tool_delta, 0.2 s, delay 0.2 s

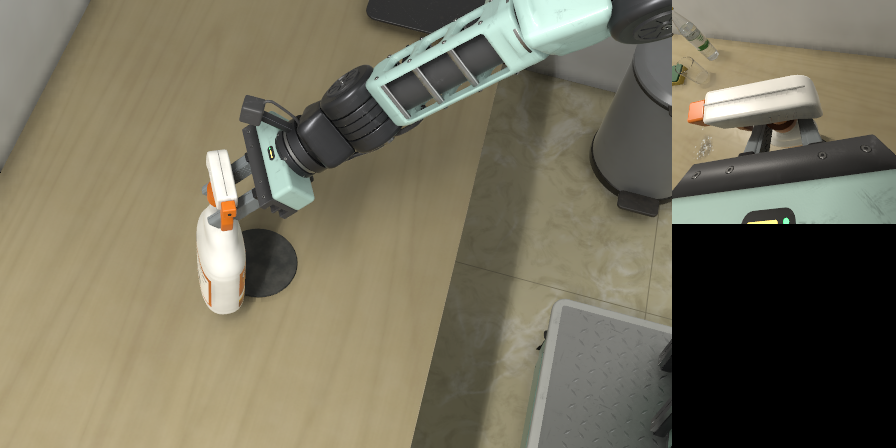R -53 1127 716, -72 67 -17, -22 0 97, 33. Camera 1366, 7 85 52, 100 -8 0

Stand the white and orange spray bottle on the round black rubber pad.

R446536469507500493487
